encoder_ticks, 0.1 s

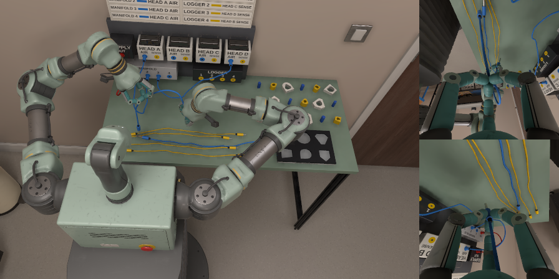R joints 96 51 -86 132 107 -89 -9, 447 -145 1010, 34 28 -90, -49 87 8, 8, tips 0 -11 146, 10 5 146, -12 7 146. L joints 93 23 -58 107 -115 118 69, 425 1 1137, 0 -42 -91, 94 31 -15, 2, tips 0 9 133, 7 -5 133, -8 -6 133. Torso joints 347. Base. Camera -302 -198 2035, 53 -3 -85, 2 -100 5
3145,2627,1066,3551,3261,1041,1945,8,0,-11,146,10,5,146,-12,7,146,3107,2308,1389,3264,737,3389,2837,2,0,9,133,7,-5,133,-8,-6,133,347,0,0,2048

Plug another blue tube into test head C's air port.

3192,2597,1054,3555,3238,971,1928,0,0,2,139,-8,-5,134,6,-3,135,3101,2296,1384,3246,723,3389,2880,0,0,4,130,2,-1,129,-4,-3,130,347,0,0,2048
